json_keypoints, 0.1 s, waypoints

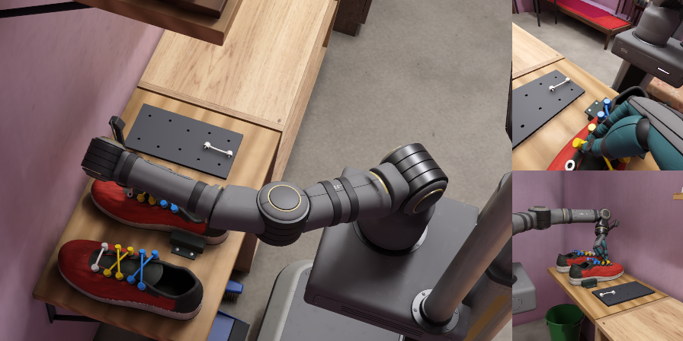R 528 70 101, 29 -38 -88, -95 -20 -23, 0, tips 13 34 106, 13 46 106, 5 37 58. Base. Camera 217 901 1515, 7 -54 -84, -95 -30 11
{"arm": {"points": [493.4, 116.0, 206.3, 537.9, 72.1, 103.4, 518.9, 68.1, 98.8], "thumb": [12.8, 33.7, 105.7], "index": [13.5, 46.0, 106.2], "middle": [5.5, 36.9, 58.1]}, "base": [0.0, 0.0, 0.000]}

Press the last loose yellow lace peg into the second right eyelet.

{"arm": {"points": [493.5, 113.7, 202.3, 538.5, 70.2, 99.4, 519.4, 66.1, 94.7], "thumb": [13.0, 40.9, 103.6], "index": [14.7, 39.3, 104.2], "middle": [5.5, 36.9, 58.4]}, "base": [-0.2, -0.1, 0.000]}
